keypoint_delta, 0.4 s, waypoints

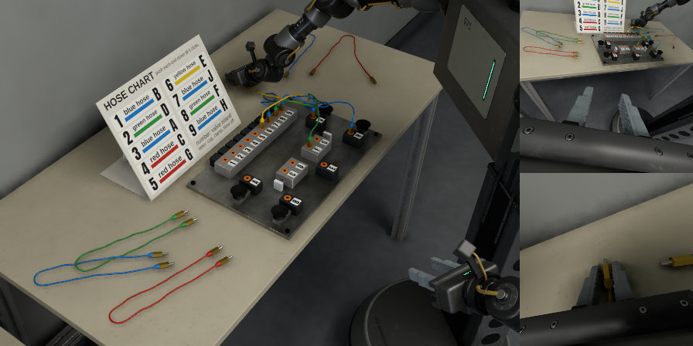R -80 1218 1851, -58 50 64, 74 0 67, 18. L 310 903 750, -44 50 75, 86 0 50, 40. Base. Camera 1232, 1 67 74, 100 -1 0

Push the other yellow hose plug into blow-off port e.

R500501500513500512486500487 L500500500 B500500500
